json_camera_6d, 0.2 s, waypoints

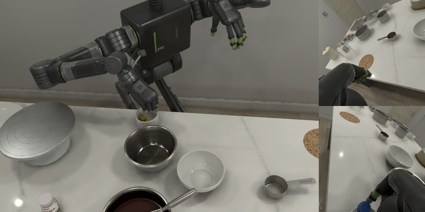R -21 6 1172, 25 65 72, 69 40 -60, 16, tips 19 17 124, 16 56 127, 5 40 64, -10 38 59, -22 38 54. L 230 -238 1105, 11 73 68, -55 -53 65, 96, tips 15 12 123, 21 -106 124, 4 -106 125, -13 -107 122, -28 -104 102. Camera 884, -11 -73 -68
{"right": {"position": [-0.021, 0.006, 1.172], "rotation": [0.679, -0.646, 0.348, 0.691, 0.403, -0.600], "gripper": 0.016, "thumb": [0.019, 0.017, 0.124], "index": [0.016, 0.056, 0.127], "middle": [0.005, 0.040, 0.064], "ring": [-0.010, 0.038, 0.059], "little": [-0.022, 0.038, 0.054]}, "left": {"position": [0.230, -0.238, 1.105], "rotation": [-0.827, 0.445, -0.345, -0.553, -0.526, 0.647], "gripper": 0.096, "thumb": [0.015, 0.012, 0.123], "index": [0.021, -0.106, 0.124], "middle": [0.004, -0.106, 0.125], "ring": [-0.013, -0.107, 0.122], "little": [-0.028, -0.104, 0.102]}}

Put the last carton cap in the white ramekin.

{"right": {"position": [-0.035, 0.010, 1.185], "rotation": [0.679, -0.646, 0.349, 0.693, 0.408, -0.595], "gripper": 0.013, "thumb": [0.019, 0.019, 0.124], "index": [0.016, 0.056, 0.127], "middle": [0.005, 0.040, 0.064], "ring": [-0.010, 0.038, 0.059], "little": [-0.021, 0.038, 0.054]}, "left": {"position": [0.230, -0.238, 1.105], "rotation": [-0.827, 0.445, -0.345, -0.553, -0.525, 0.647], "gripper": 0.096, "thumb": [0.015, 0.012, 0.123], "index": [0.021, -0.106, 0.124], "middle": [0.004, -0.106, 0.125], "ring": [-0.013, -0.107, 0.122], "little": [-0.028, -0.104, 0.102]}}
